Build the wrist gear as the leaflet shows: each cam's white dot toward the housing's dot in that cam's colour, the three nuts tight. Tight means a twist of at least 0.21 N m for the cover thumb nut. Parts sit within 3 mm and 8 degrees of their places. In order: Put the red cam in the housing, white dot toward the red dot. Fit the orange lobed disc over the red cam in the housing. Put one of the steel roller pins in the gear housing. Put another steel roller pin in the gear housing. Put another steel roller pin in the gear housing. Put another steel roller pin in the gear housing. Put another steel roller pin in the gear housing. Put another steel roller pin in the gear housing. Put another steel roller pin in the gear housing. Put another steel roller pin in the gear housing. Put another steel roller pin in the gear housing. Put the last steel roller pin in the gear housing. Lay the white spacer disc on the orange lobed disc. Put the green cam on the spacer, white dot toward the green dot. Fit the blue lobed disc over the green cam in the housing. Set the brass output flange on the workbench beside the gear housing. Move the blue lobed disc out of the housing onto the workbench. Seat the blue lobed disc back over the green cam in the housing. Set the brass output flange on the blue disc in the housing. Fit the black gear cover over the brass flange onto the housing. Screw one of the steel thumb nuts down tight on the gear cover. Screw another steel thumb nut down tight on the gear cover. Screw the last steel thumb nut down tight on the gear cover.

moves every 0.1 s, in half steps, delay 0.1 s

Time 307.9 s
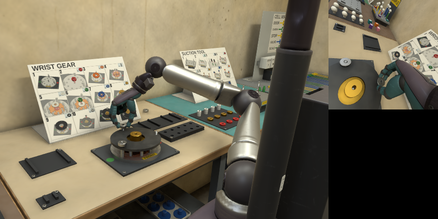C520 R468600485500600494401499488020t515528624i524563626m507562625r490543556l478542551e579576489

R500504497
Rt502516496m499495498
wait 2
R500500497506500500500t501508498i499495499m500498499
R501500496511500500500t501500500i500501500m501500500
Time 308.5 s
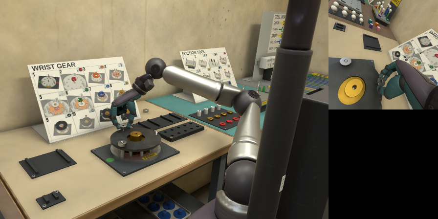C520 R468601485500600494401499488020t515527625i524562626m506562624r490543556l478542551e579577489

R503500497513500499500t500498500i500502500m501503500
R504500493508500500500t500496500i500504500m500505500e501496499
R506498472t500495499i500508499m500507500r500499502l500499501e506496497
R510498451t500497500r500499504l501498505e511494494
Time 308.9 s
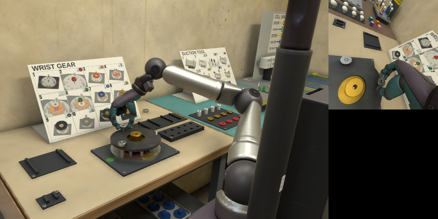C520 R469601484500600500401500488027t515524625i524565626m506566625r490543556l478542551e580575488

R529498455t500499500i500504500l500499503e527496490
R540498478t500501500r500499506l501499505
R528498517r500499505l500499504
R505498551m500500501r500499505
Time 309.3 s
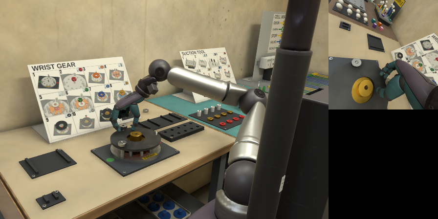C520 R473601479500600500401500488033t515522624i524571626m506571625r490541562l478540556e584575487

R495500575r500500502l500499502
R495502586m498494499r500500502e481518513
R467502555m498490498r500500501l501500501e457508514
R438502514i497491498e436494512
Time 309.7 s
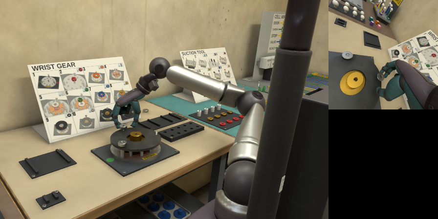C520 R472601489500600500401500487037t515523624i526579626m506571626r490540566l478539559e583577488

R442500470i498492499m500499500e448486507
R474500447i500498500m500501500e479484498
R498498438e501484493
R506498432i500501500e509484492
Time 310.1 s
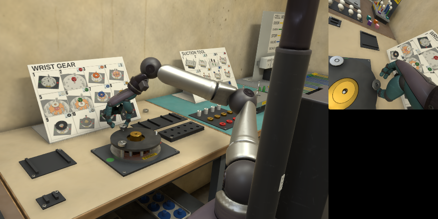C520 R465602487500600500401500488034t509520624i524569625m506569625r490540566l479539559e576576490

R537498444t509506500i500501500e537494489
R568498469t511512500e565506486
R559500515t505508500e555516493
R528498548t500501500e518518502
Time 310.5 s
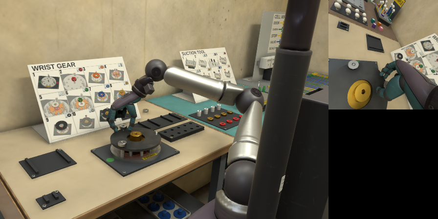C520 R471601479500600500401500488031t517524624i524570625m506570625r490540566l479539559e581574488

R504500572m500499500e493520510
R498502583t498498500m499494499
R468502553m499490498
R438502513i498491499
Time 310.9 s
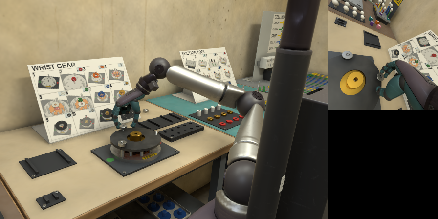C520 R472601489499600500401499488036t516524624i525578626m506571626r490540566l479539559e583577489

R442500470i499492499m500499500e446484505
R474498447i500499500m500501500e479486498
R498498438m500502500e500488494
R506498432e507486493
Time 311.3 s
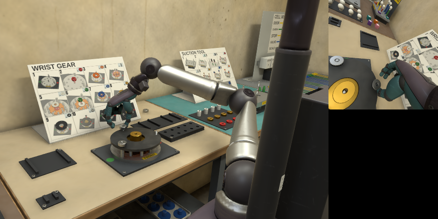C520 R465602487500600500401500488034t509520624i524569625m506569625r490540566l479539559e576576490

R536498445t509505500e535494490
R568498469t510511500e565506486
R559500515t504508499e554514492
R528500548t500502500e518518502
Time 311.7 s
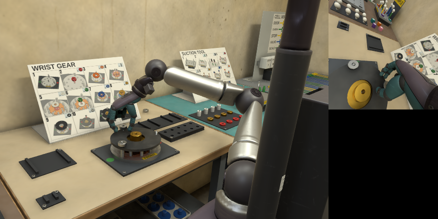C520 R471602479500600500401500488032t517523624i524570626m506570625r490540566l479539559e581574488

R504500572t498499500e493520510
R496502582m499494499
R467502552m499490498
R438502513i497491499m500495499
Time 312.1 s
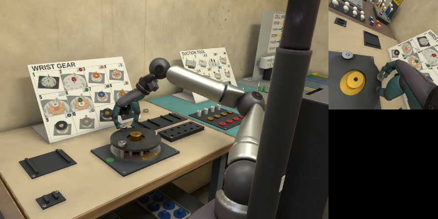C520 R471602489499600500401499488036t515524624i526578626m506572625r490540566l479539559e583578489

R444498471i498493499m500499500e446484505
R475498449i500499500m500501501e479486498
R498498438e500488494
R506498432m500501500e507486493
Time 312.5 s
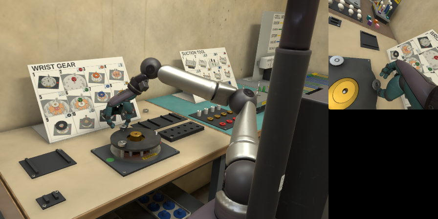C520 R465602487500600500401500488034t509520624i523569625m506570625r490540566l479539559e576576490

R536498442t509505500e537492489
R567498468t511511500e565506486
R559500515e555518493
R528500551t500502500
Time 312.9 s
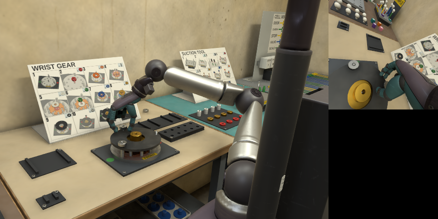C520 R471602479500600500401500488032t517523624i524570626m506570625r490540566l479539559e581574488

R504500572t498499500
R496502582
R467502552m498490498
R438502513i497491499e433494512
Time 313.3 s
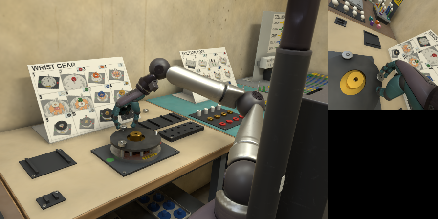C520 R471602489499600500401499488036t516523624i526578627m506572625r490540566l479539559e583577489

R444500471i498493499m500499500
R475500449i500499499m501501500
R498498438
R506496432m500501500
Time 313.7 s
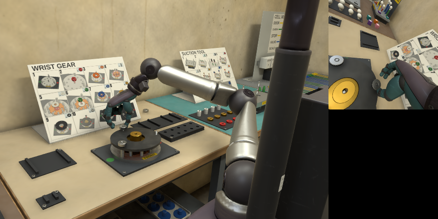C520 R465602487500600500401500488034t510520624i523569625m506569625r490540566l479539559e576576490

R536498442t509505500e535496490
R567498468t511512499e567510488
R559500515t504508499e554520495
R529500550t500501500e520520503
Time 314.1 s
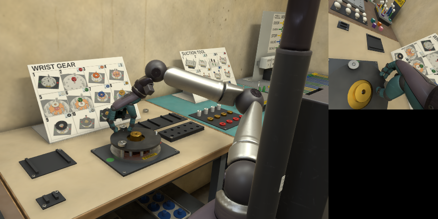C520 R471602479500600500401500488031t517524624i524570625m506570625r490540566l479539559e581575488

R504500572t498499500e493520510
R496502582
R467502552t499499500i499499500m499490498
R438502513i497492499
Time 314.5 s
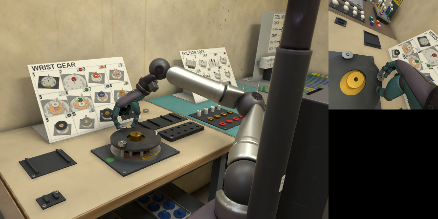C520 R471602489499600500401499487036t516524624i526578626m506571625r490540566l479539559e583578489

R444500471i498493499m500499500e446484505
R474498450i500498500m500501500e479486498
R498498438i501500500e501490496
R503498432
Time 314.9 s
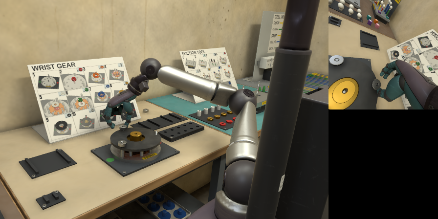C520 R465602487500600500401500488034t510520624i523569625m506569625r490540566l479539559e576576490

R516498445t509505500
R530498471t511512500
R530500513t505510500
R518500538t500502500
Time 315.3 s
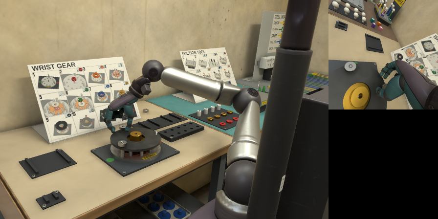C520 R467602479500600500401500488031t517524624i524570625m506570625r490540566l479539559e579575489

R504500538t498499500
hold
hold
hold
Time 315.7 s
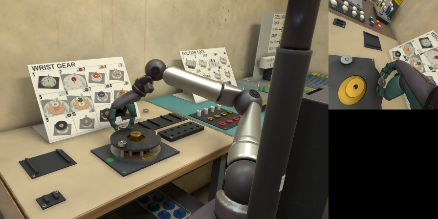C520 R468602484500600500401500488031t516524624i524570625m506570625r490540566l479539559e580576489

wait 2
R504498473
R510496451e511492494
R529496452e526496492
R541496476e537506492
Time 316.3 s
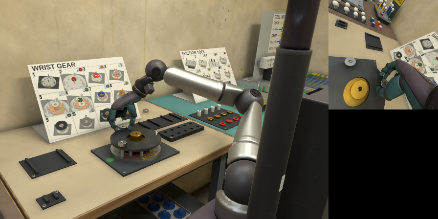C520 R469602480500600500401500488031t515524624i524570625m506570625r490540566l479539559e581575488

R530498519e521512499
R505500551e497514506
R495500575e486518511
R494502585e482514510
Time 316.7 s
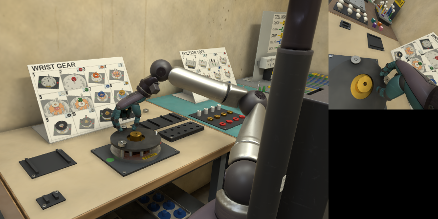C520 R472602482500600500401500487035t515524624i524570625m508578626r490540566l479539559e584576488

R468502553i499499500m498490498e459506512
R438502514i497491499e435492511
R444498471i498492499m500499500e448486507
R472498449i500499500m500501500
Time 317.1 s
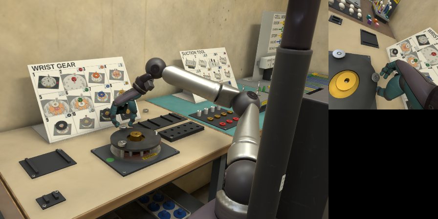C520 R466602490500600499401500488031t515524624i523570625m506569625r490540566l479539559e579578490

R498498438
R506498432
R537498444t509505500
R567500468t511511500e565508486
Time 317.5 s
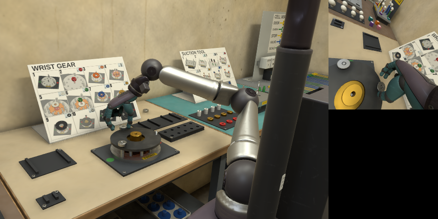C520 R465602481500600500401500488041t510514625i524570625m506570625r490540566l479539559e577575489

R561500513e552520493
R528500548t500501500e517522503
R504500572t498499500m500499500e490520510
R495502583
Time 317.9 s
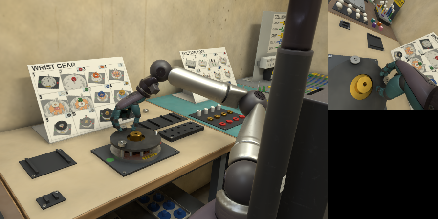C520 R472602482499600500401499487034t517525624i524570625m507578626r490540566l479539559e584577488

R468502553m499490499
R438502513i498491499
R444498471i499493499m500499500e449484505
R474498447i500499500m500501500e479486498
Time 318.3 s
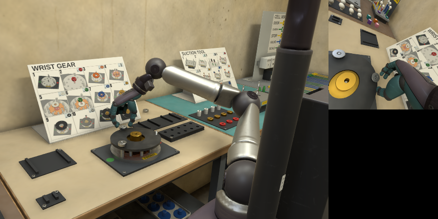C520 R466602490500600499401500488031t515523624i524570625m506569625r490540566l479539559e579578490

R498498438e501488496
R506498432m500501500e507486493
R537498444t509505500e537492489
R567500468t511511500e565506486
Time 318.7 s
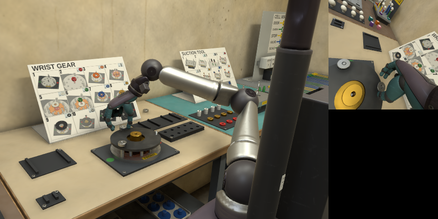C520 R465602481500600500401500488041t510514625i524570625m506570625r490540566l479539559e577575489

R561500513t505508499e554516492
R528500548t500502500e518518502
R504500572t498499500e491518508
R496502585e484516510
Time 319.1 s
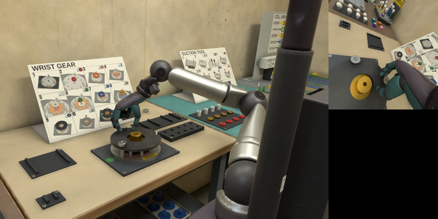C520 R472602482499600500401499487034t517525624i524570625m507578627r490540566l479539559e584577488

R468502553m499490498e459506512
R438502513i497491499e435490511
R444498471i498492499m500499500e448486507
R474498447i500499500m500501500
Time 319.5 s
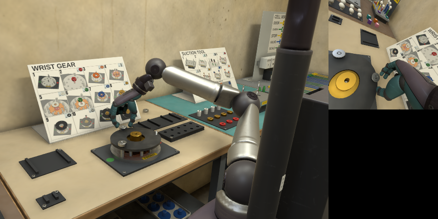C520 R466603490500600499401500488031t516523624i524570625m506569625r490540566l479539559e579578490

R498498438
R506498432m500501500
R536498445t508505500i500501500
R567498468t510511500e565508486
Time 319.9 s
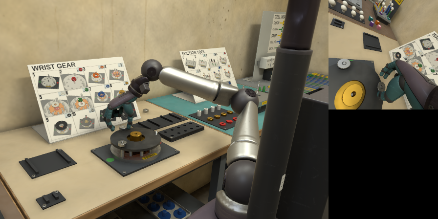C520 R465603481500600500401500488041t510514625i524570625m506570625r490540566l479539559e577575489

R561500513e552518493
R528500548t500502500e517522503
R504500572t498499500e494518508
R496502585e484516510
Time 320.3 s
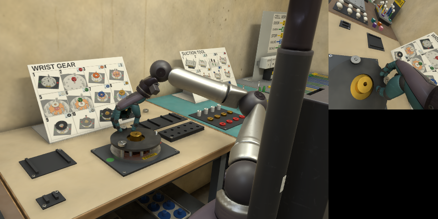C520 R472602482499600500401499487034t517525624i524570625m508577627r490540566l479539559e584577488

R467500555m498490498e459504512
R438500516i497492499e435490511
R444498471i498492499m500499500e446482505
R475498449i500498500e480482497
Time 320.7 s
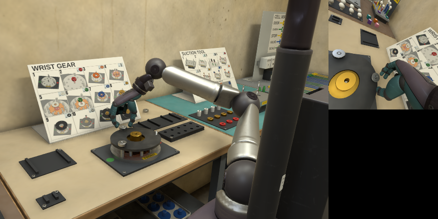C520 R466603490500600499401500488031t515523624i523571625m506569625r490540566l479539559e579578490

R498498438i501500500e501482493
R502498434m500501500e503486494
R516498445t511502500i500501500
R533498465t517506501
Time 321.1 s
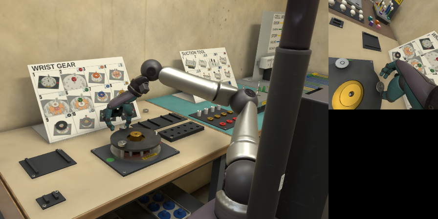C520 R465603483500600500401500488040t501515623i524570625m506570625r490540566l479539559e577576490

R528498506t516513500
R517500537t503504500
R504500538t499500500
Rt496498500
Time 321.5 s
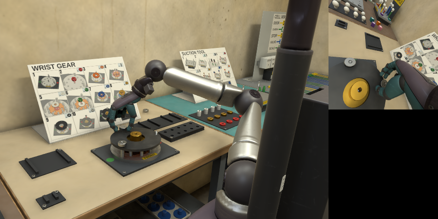C520 R469603483500600500401500488030t519525624i524570625m506570625r490540566l479539559e580576489

hold
hold
hold
hold
R504498473
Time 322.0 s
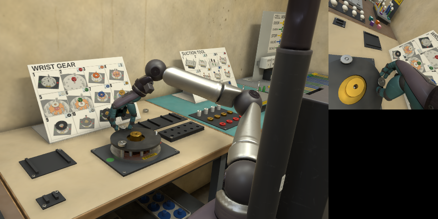C520 R468603485500600500401500488032t515523624i524570625m506570625r490540566l479539559e580577489

R510498451e509492494
R529498452e526498492
R541498479e537506492
R528498520e521512499
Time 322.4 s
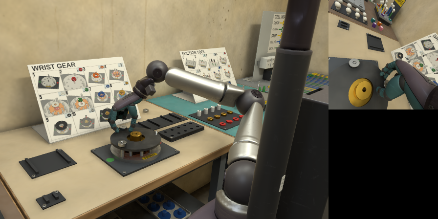C520 R471602479500600500401500488032t515523624i524570625m506570625r490540566l479539559e582576488

R505498551e497514506
R495500575e484516510
R493500588m498494499e484516510
R467502555m498489498e459504512
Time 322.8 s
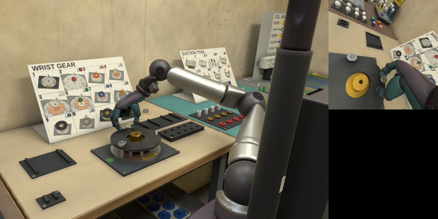C520 R472602485500600499401500487037t515523624i526574626m507577627r490540566l479539559e583578489

R438502516i497491499e435490511
R444500471i499492499m500499500e449484505
R474498447i500499500m500502500e479484498
R498498438
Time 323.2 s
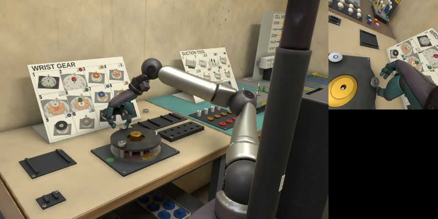C520 R464603488500600500401500488031t515523624i523569625m506569625r490540566l479539559e576578490

R502498434t503502500
R516498445t510503501
R533498465t517506501
R530498504t517513500
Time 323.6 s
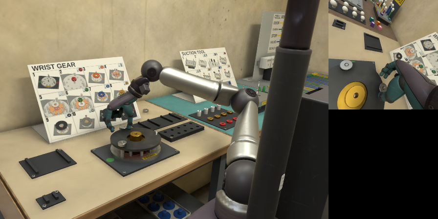C520 R466603480500600500401500488038t510517625i524570625m506570625r490540566l479539559e577575489

R517500537t505505499e510518504
R504500538t499500500e497514506
Rt496498500e493508504
hold
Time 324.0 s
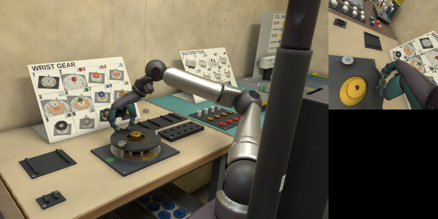C520 R468603484500600500401500488030t518525624i524570625m506570625r490540566l479539559e580577489

hold
hold
hold
R504498473
R512498452
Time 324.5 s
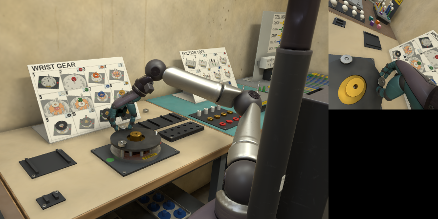C520 R468603485500600500401500488032t515523624i524570625m506570625r490540566l479539559e580577489

R529496452
R543498478e537506492
R527498519
R505500551
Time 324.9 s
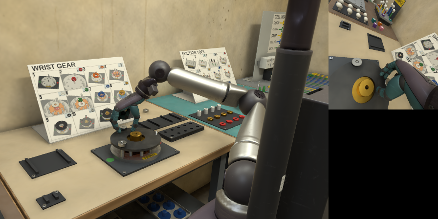C520 R473602479500600500401500488032t515523624i524570625m506571625r490540566l479539559e584576488

R495500575
R495500589m498495499
R467502555m498489498e459506512
R436502518i497491499m500493499e433494512
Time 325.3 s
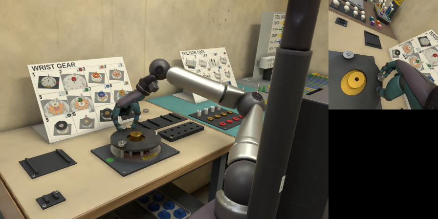C520 R472602489500600500401500487037t515523624i526579626m506572625r490540566l479539559e583578489

R444500471i498492499m500499500e446490508
R475498449i500498499m500502500
R498498438i500501500
R502498434m500501500
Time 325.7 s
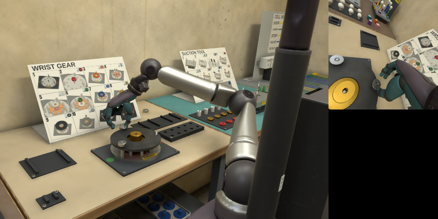C520 R465603487500600500401500488032t509522624i523569625m506570625r490540566l479539559e576577490

R516498445t510502501
R533498465t517505501
R528498506t516513500
R515500538t504504500e507516504
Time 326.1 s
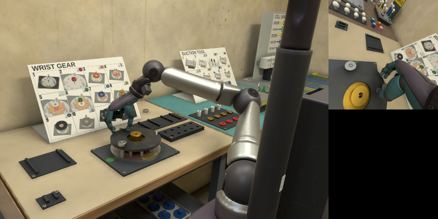C520 R468602479500600500401500488033t516522624i523570625m506570625r490540566l479539559e579575489

R504500538t499500500
Rt496498500
hold
hold
